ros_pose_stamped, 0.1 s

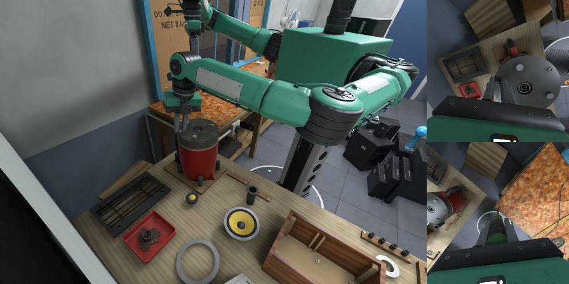R 499 -297 401, 0 0 -100, -26 -97 0, 29. L 670 -18 236, 13 -7 -99, -99 8 -14, 14. Base. Camera 837 516 602, -39 -69 -61, -88 46 4
right_pose: {position: {x: 0.4988, y: -0.2965, z: 0.4012}, orientation: {x: 0.992, y: -0.129, z: -0.001, w: 0.002}}
right_gripper: {position: 0.0290}
left_pose: {position: {x: 0.6699, y: -0.0184, z: 0.2364}, orientation: {x: -0.674, y: 0.735, z: -0.070, w: 0.027}}
left_gripper: {position: 0.0139}
base: {forward: 0.0000, left: 0.0000, turn_left: 0.000}

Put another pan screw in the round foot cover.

right_pose: {position: {x: 0.4986, y: -0.2960, z: 0.4017}, orientation: {x: 0.992, y: -0.129, z: -0.001, w: 0.002}}
right_gripper: {position: 0.0000}
left_pose: {position: {x: 0.6706, y: -0.0176, z: 0.2365}, orientation: {x: -0.675, y: 0.736, z: -0.052, w: 0.019}}
